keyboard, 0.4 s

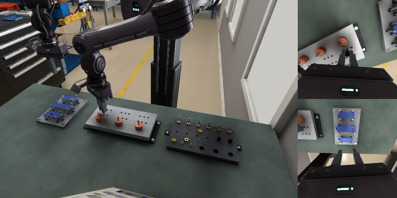R -389 388 697, 0 100 0, -99 0 16, 34. L -193 495 575, 0 100 0, -70 0 72, 12. Base. Camera 571, 0 61 79, 100 0 0

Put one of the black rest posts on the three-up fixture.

L> d1 f2 x12
